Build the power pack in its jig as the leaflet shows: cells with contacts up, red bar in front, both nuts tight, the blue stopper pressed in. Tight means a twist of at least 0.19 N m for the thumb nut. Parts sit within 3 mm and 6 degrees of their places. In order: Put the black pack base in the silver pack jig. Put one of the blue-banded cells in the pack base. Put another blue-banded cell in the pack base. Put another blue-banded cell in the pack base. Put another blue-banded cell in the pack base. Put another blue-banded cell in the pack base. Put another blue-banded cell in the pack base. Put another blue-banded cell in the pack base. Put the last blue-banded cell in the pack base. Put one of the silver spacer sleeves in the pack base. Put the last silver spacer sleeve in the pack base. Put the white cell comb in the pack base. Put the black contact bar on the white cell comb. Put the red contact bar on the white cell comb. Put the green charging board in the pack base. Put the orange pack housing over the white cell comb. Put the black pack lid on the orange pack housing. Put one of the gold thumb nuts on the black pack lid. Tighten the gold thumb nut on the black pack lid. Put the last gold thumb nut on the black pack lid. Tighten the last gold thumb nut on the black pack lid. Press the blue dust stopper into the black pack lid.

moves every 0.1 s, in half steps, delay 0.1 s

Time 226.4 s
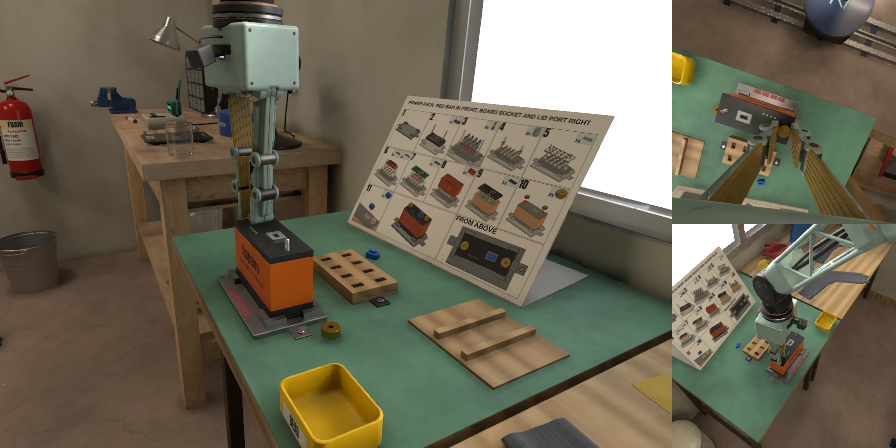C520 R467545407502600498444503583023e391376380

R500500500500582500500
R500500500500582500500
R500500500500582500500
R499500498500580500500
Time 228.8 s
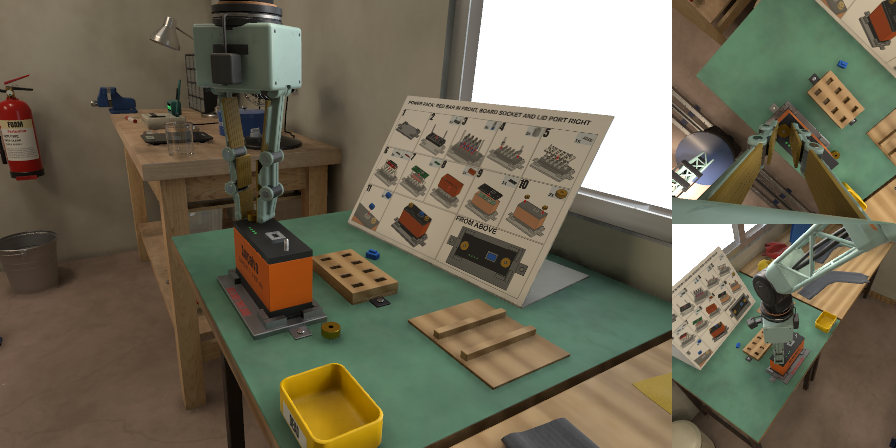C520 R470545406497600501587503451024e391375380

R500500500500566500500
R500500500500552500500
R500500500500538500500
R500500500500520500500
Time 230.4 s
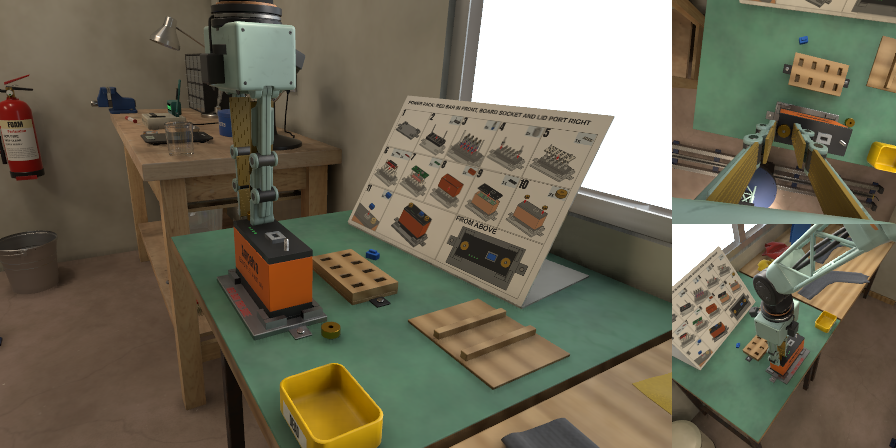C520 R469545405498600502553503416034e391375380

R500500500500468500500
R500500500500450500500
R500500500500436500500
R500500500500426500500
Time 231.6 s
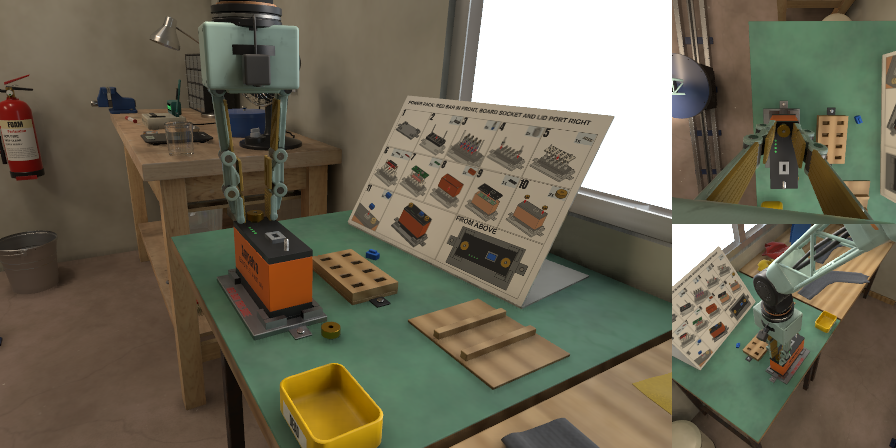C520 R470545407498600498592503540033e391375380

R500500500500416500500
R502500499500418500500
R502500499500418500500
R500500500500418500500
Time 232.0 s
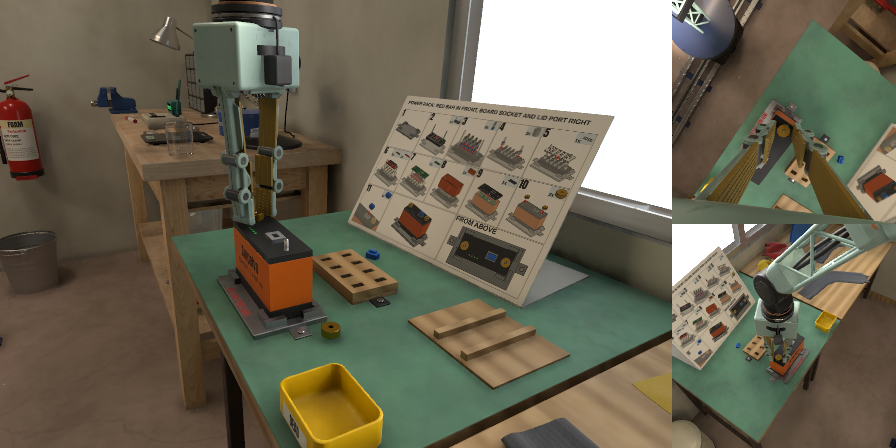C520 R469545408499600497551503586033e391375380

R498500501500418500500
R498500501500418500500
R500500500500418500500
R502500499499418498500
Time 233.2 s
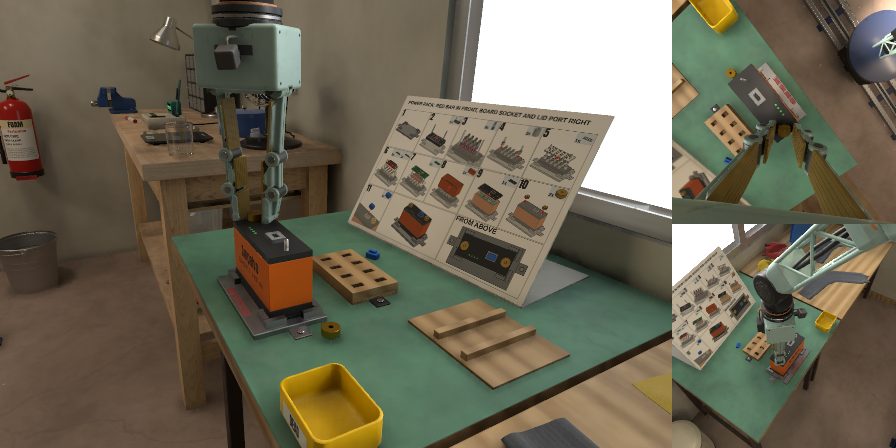C520 R467545406503600500403503525033e391375380

R500500500500418500500
R500500500500418500500
R500500500500416500500
R500498500500416500500
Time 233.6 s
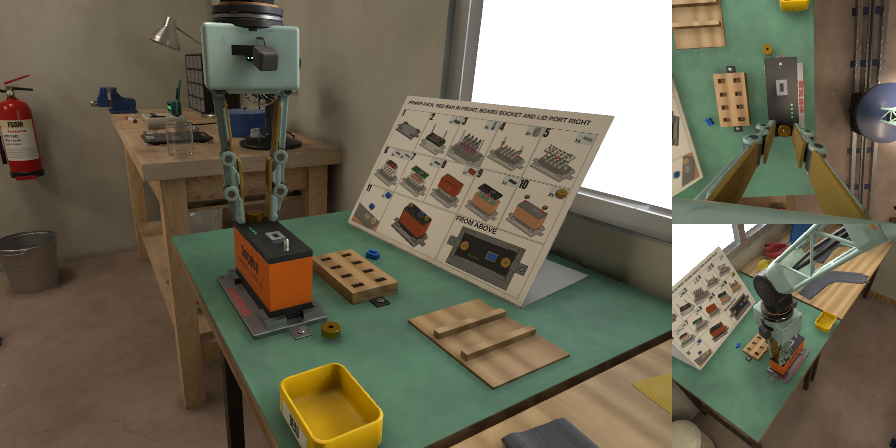C520 R467545405502600502406503465033e391376380

R500500500500418500500
R500500500500418500500
R500500500500418500500
R500500500500420500500
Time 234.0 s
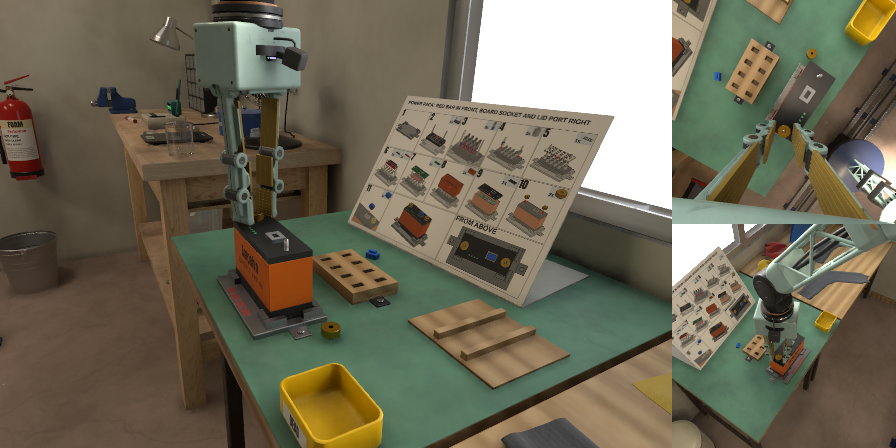C520 R468545404501600503445503417033e391376380

R501500502500424500500
R501500502500440500500
R500500500500462500500
R499500498502482499500
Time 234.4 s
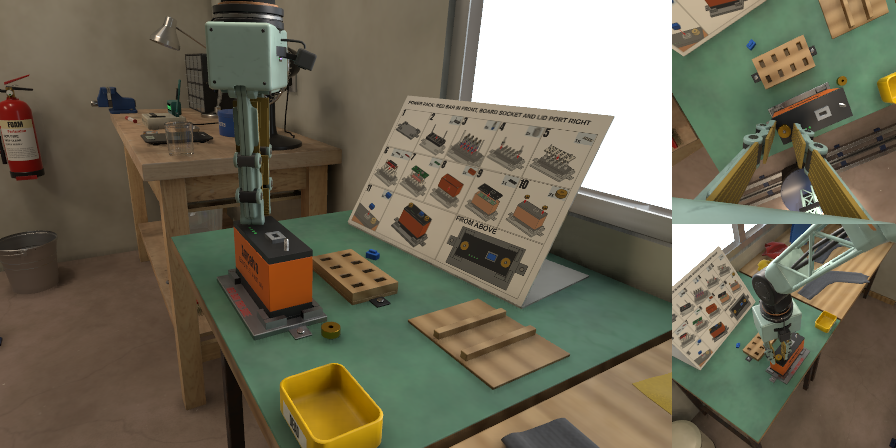C520 R469545405499600503496503400033e391376380

hold
R500500500500500500500
R500500500
hold
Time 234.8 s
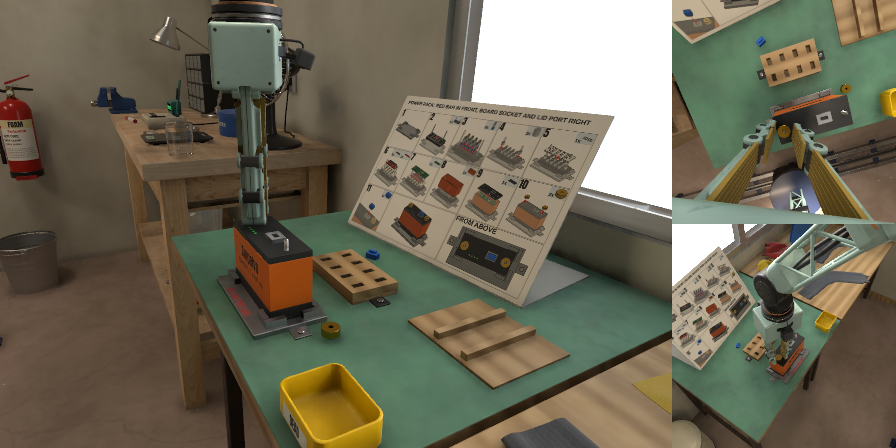C520 R469545404499600503504503400033e391375380

R500500500500500500476
hold
R500500500
hold
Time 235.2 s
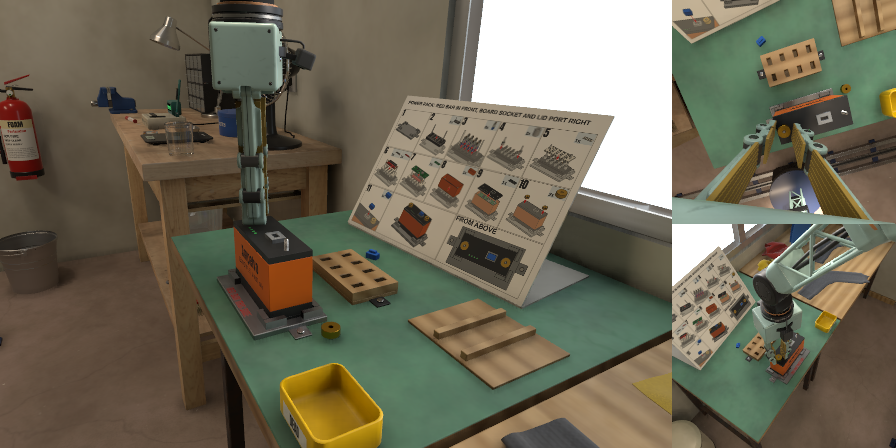C520 R469545404499600503504503400028e391375380

hold
hold
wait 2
R500500500500510500500
R500500500500522500500
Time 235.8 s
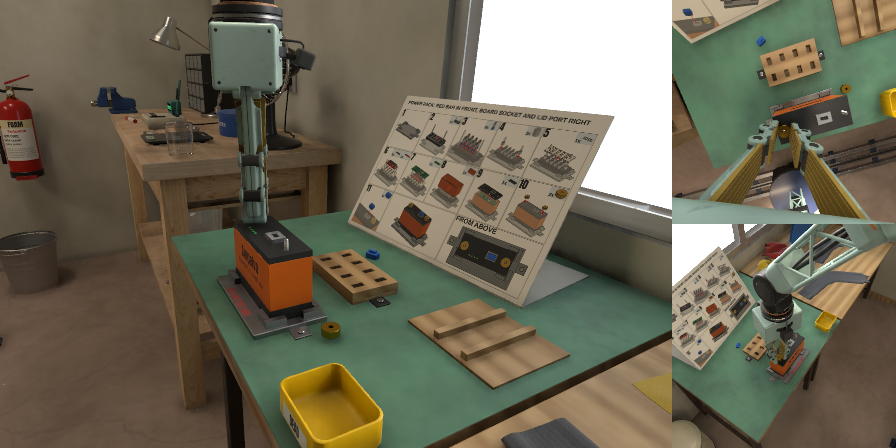C520 R469545404499600503504503400023e391375380

R500500500500536500500
R500500500500546500500
R500500500500554500500
R500500500500560500500
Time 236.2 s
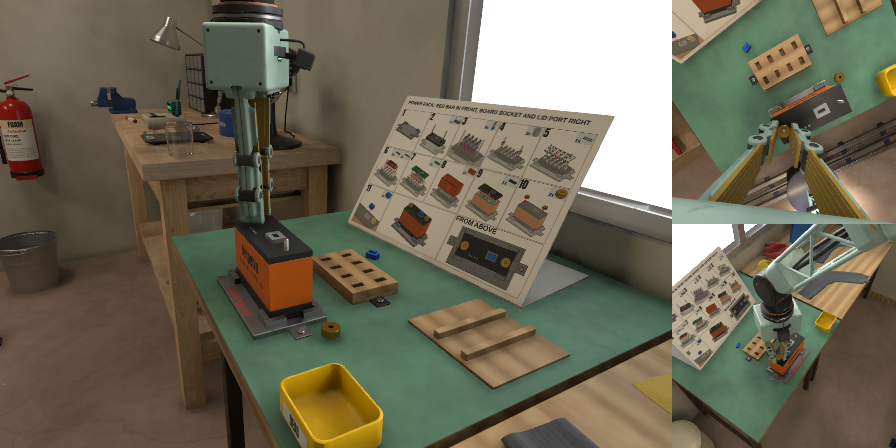C520 R468545404500600503481503402023e391376380

R500500500500560500500
R500500500500554500500
R500500500500542500500
R500500500500530500500
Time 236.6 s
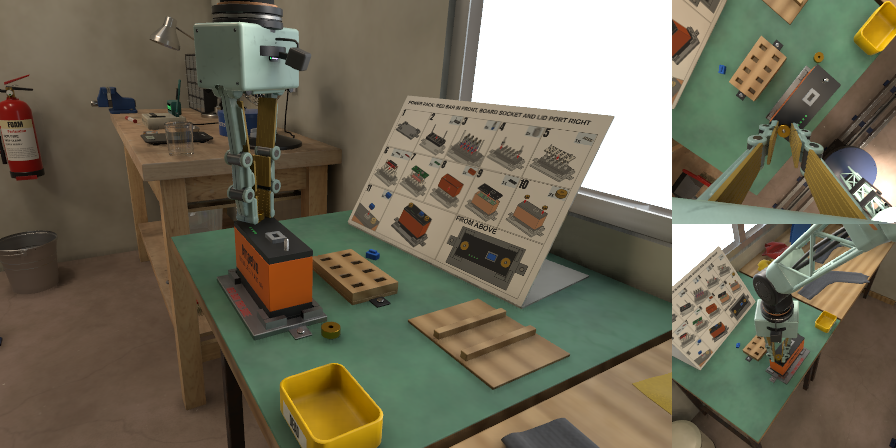C520 R468545404501600503443503418024e391375380

R500500500500516500500
hold
R500500500500502500500
hold
R500500500500502500500
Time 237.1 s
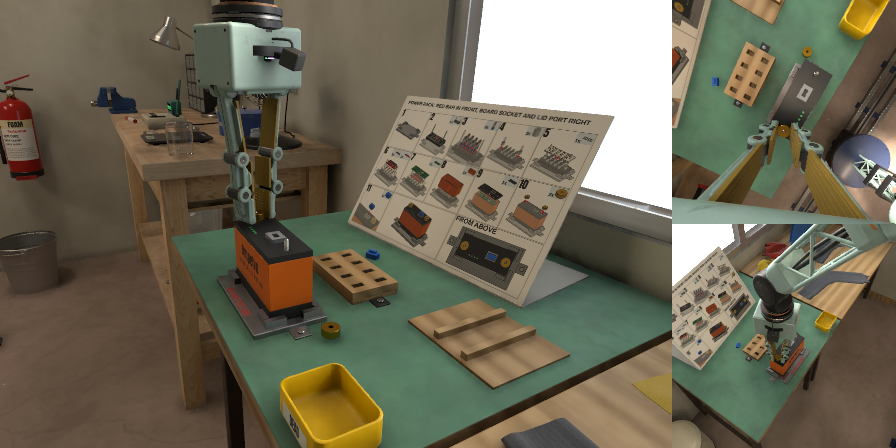C520 R468545405502600503433503426023e391375380

R500500500500508500500
R500500500500516500500
R500500500500526500500
R499500498500532500500
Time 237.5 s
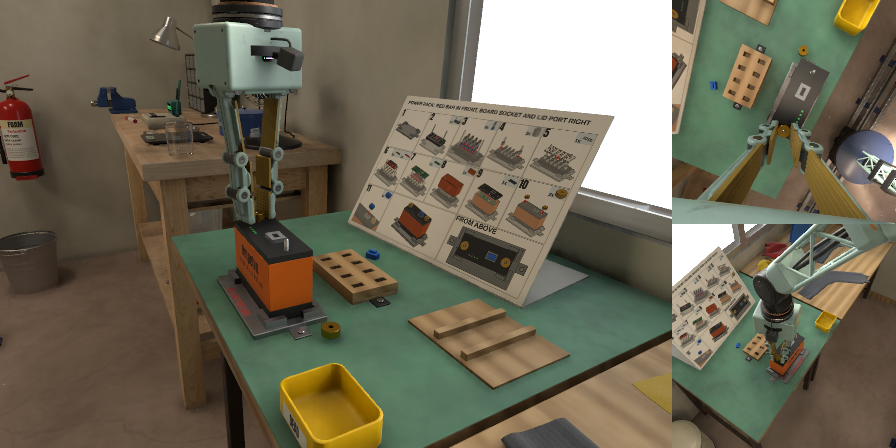C520 R467545405502600503427503431023e391375380

R498500501500528500500
R498500501500520500500
R500500500500510500500
R500500500500504500500
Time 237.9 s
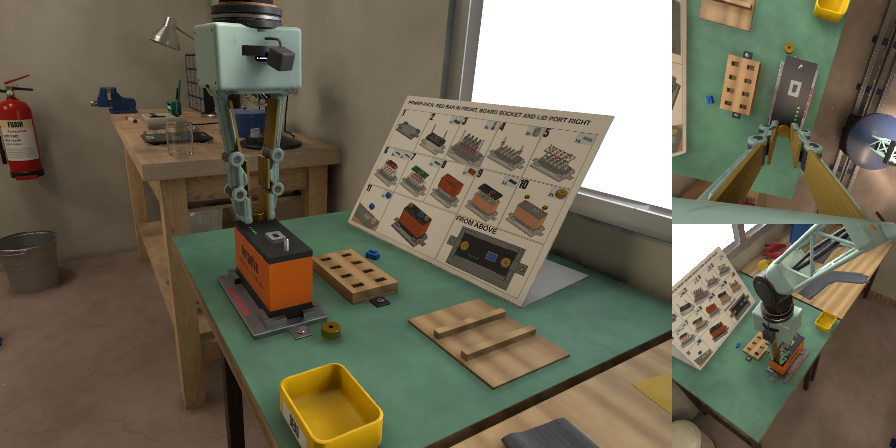C520 R467545405503600502416503446023e391375380

hold
hold
R500500500500514500500
R500498500500530500500
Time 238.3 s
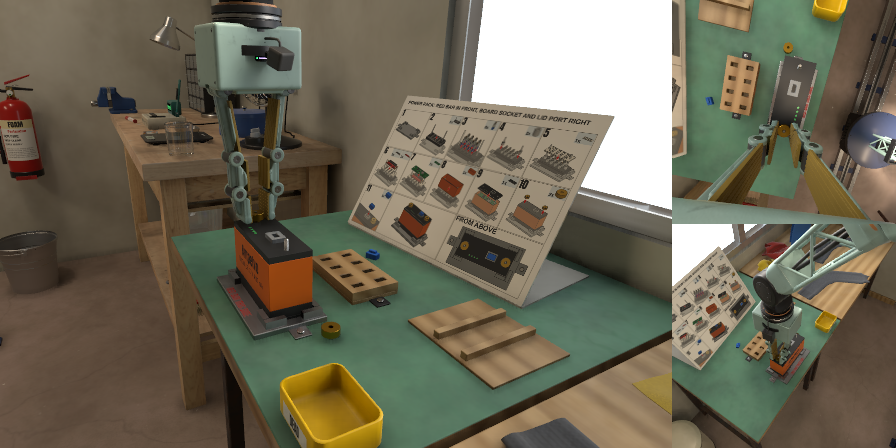C520 R467545405503600502415503447023e391375380

R500498500500546500500
R500498500500560500500
R500500500500572500500
R500500500500580500500
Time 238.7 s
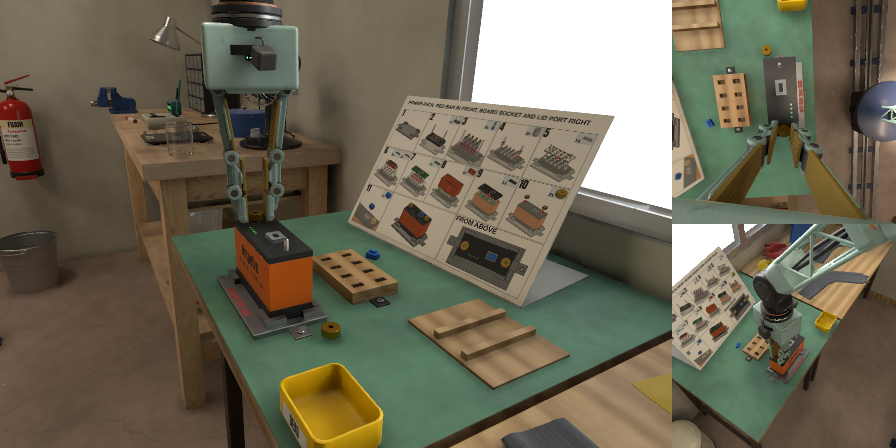C520 R467545405503600501402503480024e391375380

R500500500500582500500
R500498500500578500500
R500498500500574500500
R500498500500568500500
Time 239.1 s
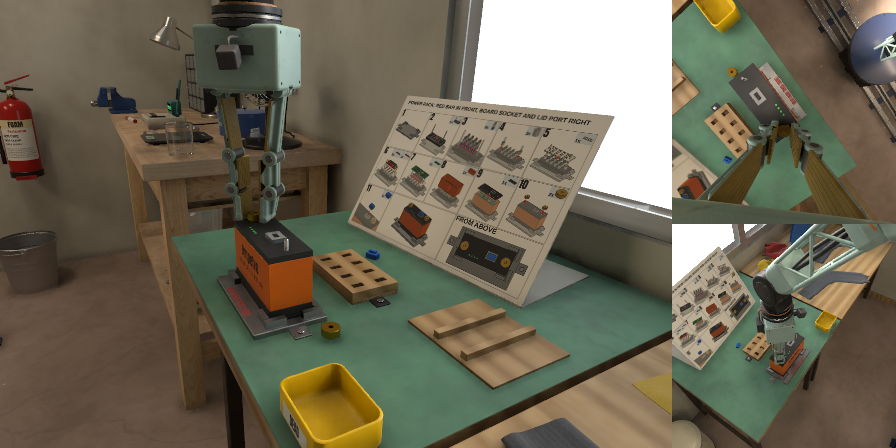C520 R467545406503600499407503537024e391375380

R500498500500554500500
R500498500500538500500
R500498500500518500500
R500500500500506500500
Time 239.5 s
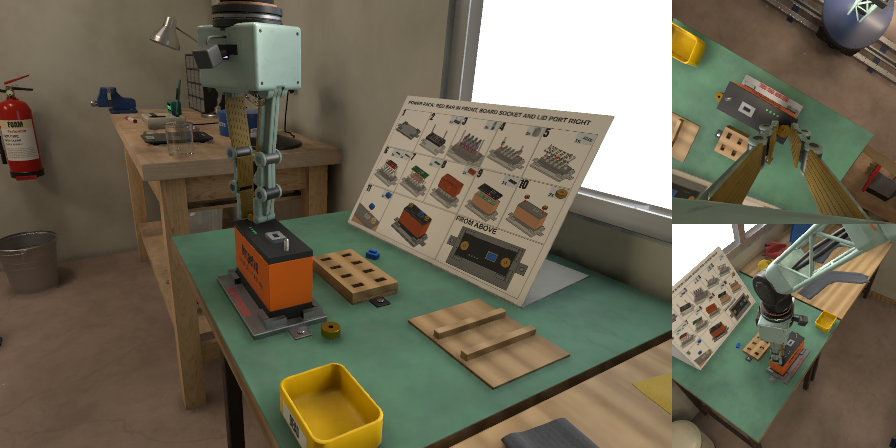C520 R467545407503600498426503567023e391375380

hold
hold
R500498500500510500500
R500498500500518500500
R500498500500526500500
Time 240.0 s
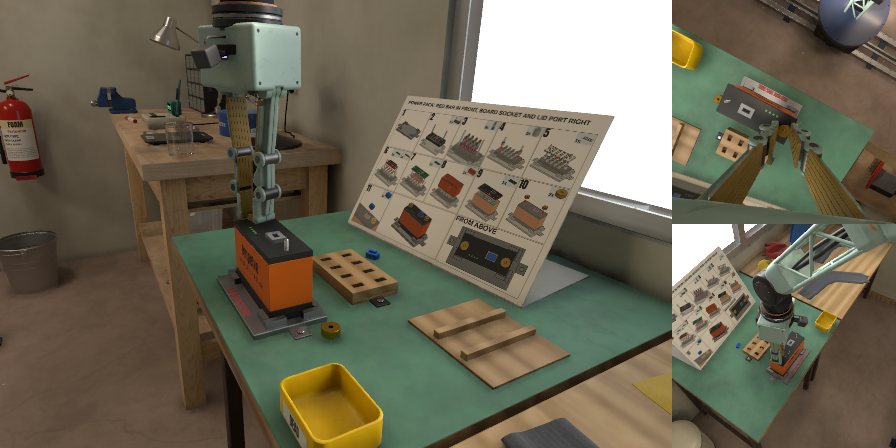C520 R467545407503600498428503570023e391375380

R500500500500532500500
R500500500500530500500
R500500500500524500500
hold
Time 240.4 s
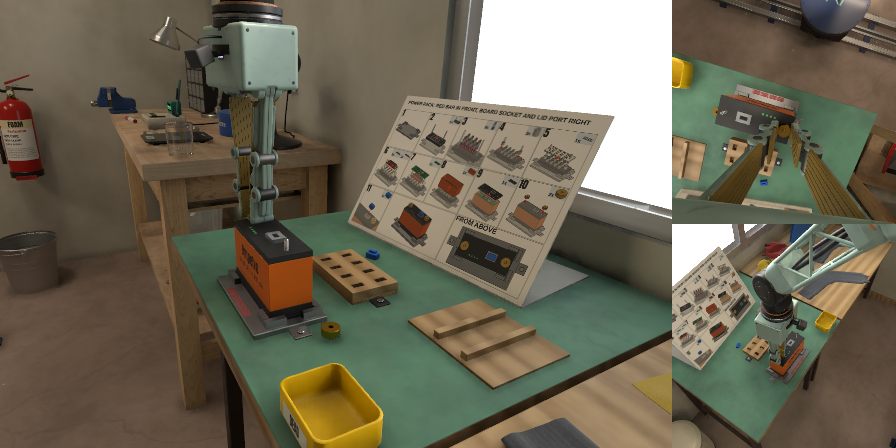C520 R467545407502600498443503582024e391375380

hold
hold
R500500500500502500514
R500500500500502500511
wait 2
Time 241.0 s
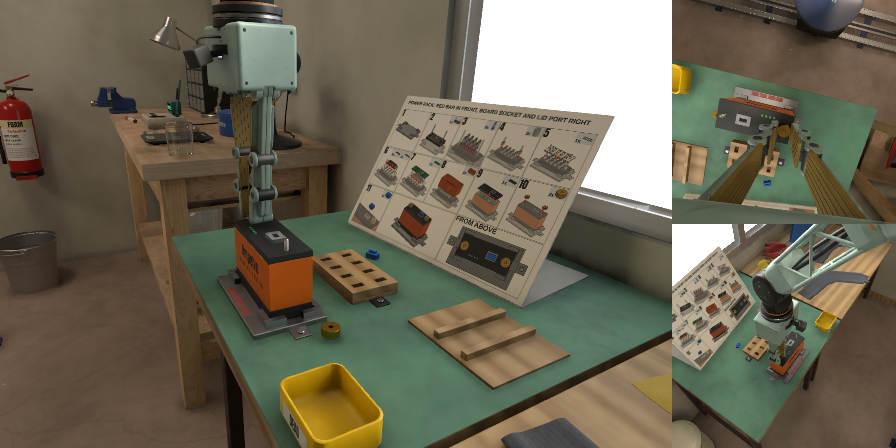C520 R467545407502600498446503584026e391375380

hold
hold
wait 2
R499484498500494500500
R499466498500488500500
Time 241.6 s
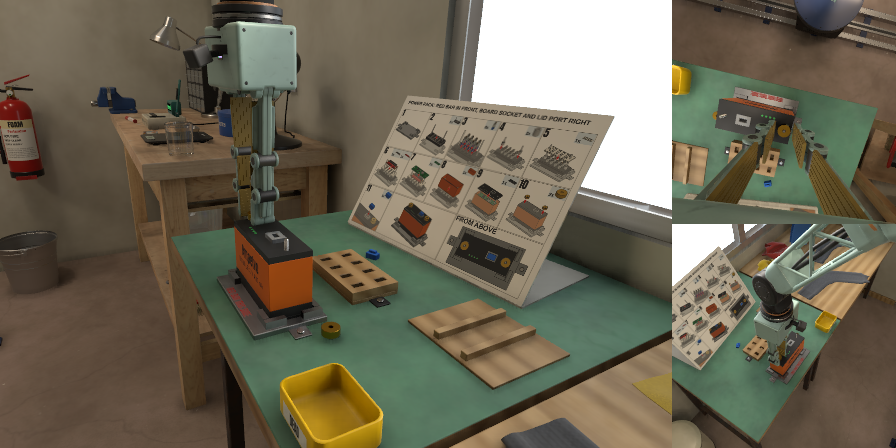C520 R467544407502600497446503584035e391375380

R503456494500480500500
R509460491500472500500
R512474484501468502500
R513486482500466500500
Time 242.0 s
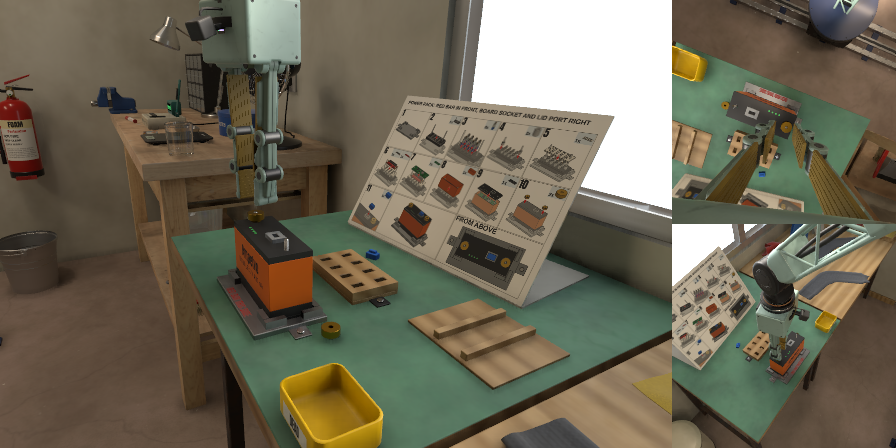C520 R468536406503600498432503574035e388371378

R518500479500464500500
R517500477500464500500
R517500477500464500500
R517500477498464501500
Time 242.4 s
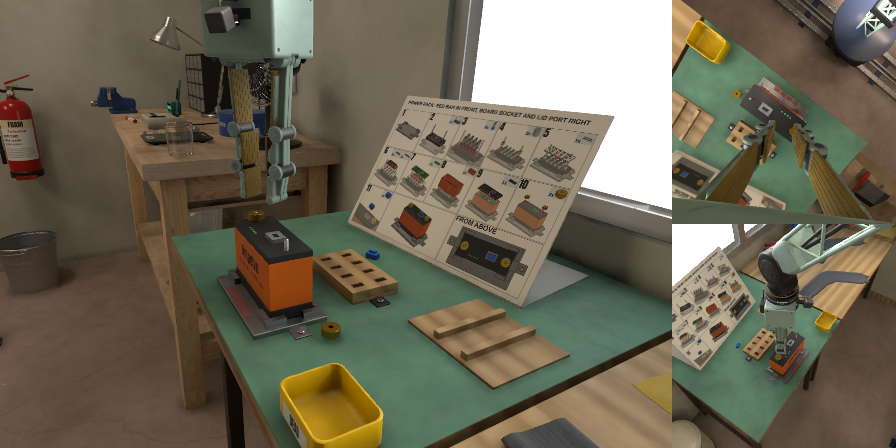C520 R471535400503600499415503553035e389372375

R518500479498464501500
R520500478500464500500
R517500477499466498500
R517500477499466498500
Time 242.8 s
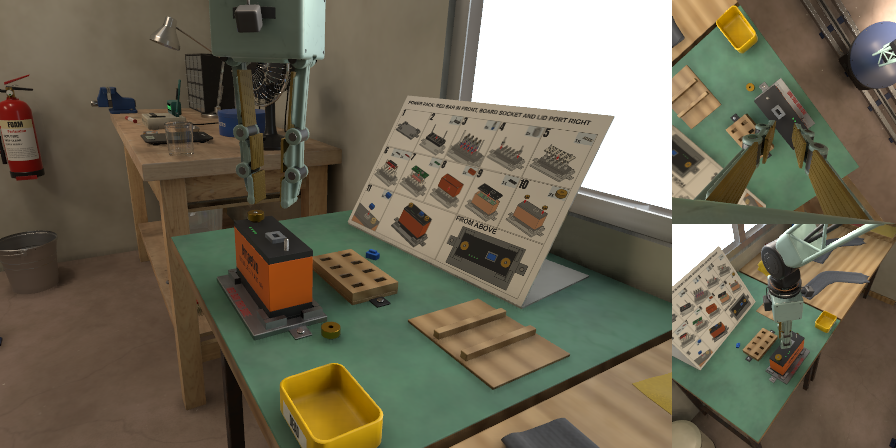C520 R475535395502600500404502529035e391373372

R518500479499464498500
R519500476500464500500
R519500476500466500500
R519500476500466500500
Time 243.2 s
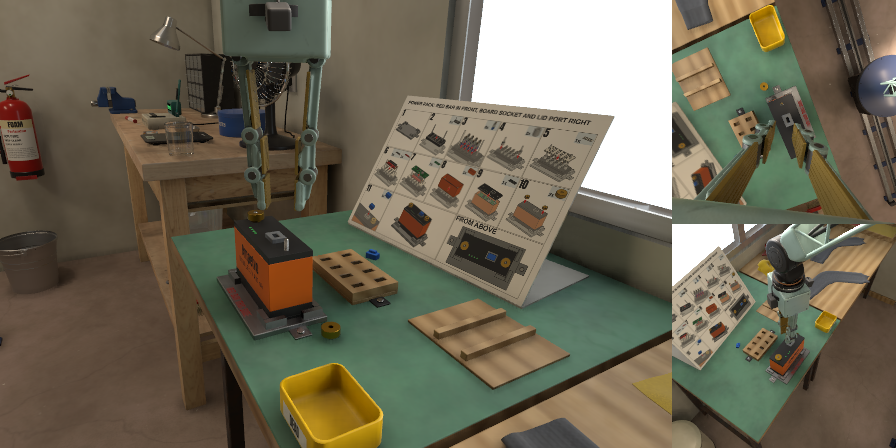C520 R479535390503600501400503502035e393374370

R519500476499464498500
R519500476499464498500
R519500476500464500500
R517500477500464500500
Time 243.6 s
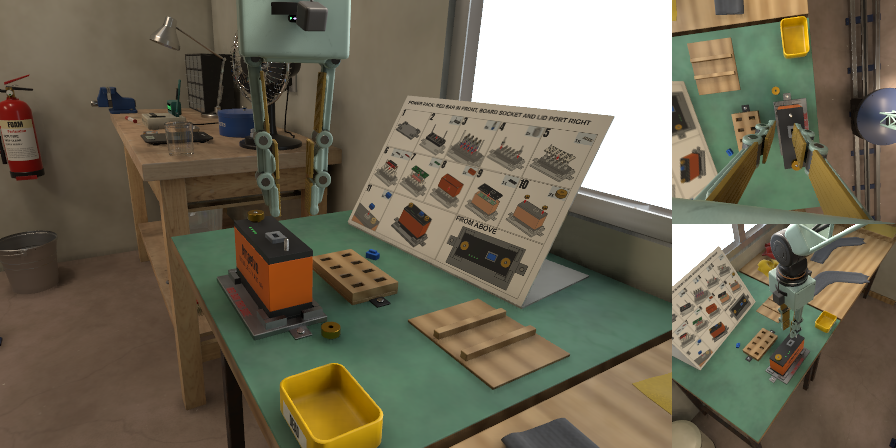C520 R483535385503600501403503476035e395376367

R518498479499464498500
R518498479499466498500
R518500479500466500500
R517502477500464500500
